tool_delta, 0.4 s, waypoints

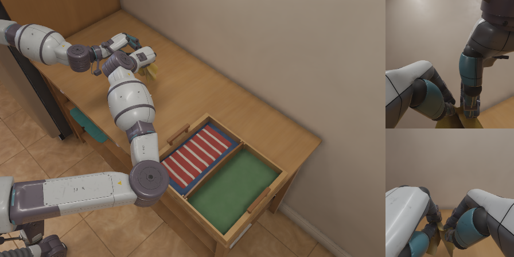R -224 911 1014, -18 82 54, 86 -14 50, 0, tips 20 51 152, 29 69 157, 7 54 151. L -241 891 1051, 63 70 34, -52 70 -48, 0, tips 17 -46 154, 26 -63 155, 5 -62 155. Base. Camera 1114, -1 81 59, 100 1 0

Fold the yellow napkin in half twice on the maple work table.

R500498501500500500500t505528487i499472488m500497499 L500500500500500500500t506473490i502518493m501509495 B500500500
